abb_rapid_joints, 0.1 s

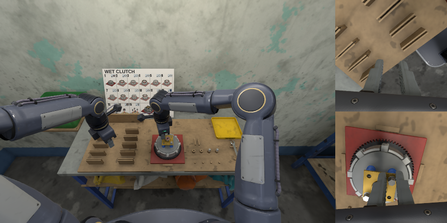R joints -9 54 31 85 -47 67 -44, 483 19 113, 0 0 -100, 98 22 0, 14. L joints 23 19 28 109 -34 60 -22, 413 246 164, 0 0 -100, -71 -70 0, 24. Torso joints 587. Base. Camera 54 0 722, 70 -1 -72, -1 -100 0
T_ROB_R: MoveAbsJ [-9.4,54.3,31.4,84.7,-46.8,67.0,-43.9], vmax, fine, tool0;
T_ROB_R: g_MoveTo 14.0;
T_ROB_L: MoveAbsJ [23.0,19.0,28.3,109.5,-34.0,60.0,-22.3], vmax, fine, tool0;
T_ROB_L: g_MoveTo 23.8;
Set_torso [587.3];
Set_base [0.0,0.0,0.0];

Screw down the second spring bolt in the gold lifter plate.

T_ROB_R: MoveAbsJ [-10.2,54.0,30.1,84.7,-46.2,66.3,-39.2], vmax, fine, tool0;
T_ROB_R: g_MoveTo 0.0;
Set_base [0.0,0.2,0.0];
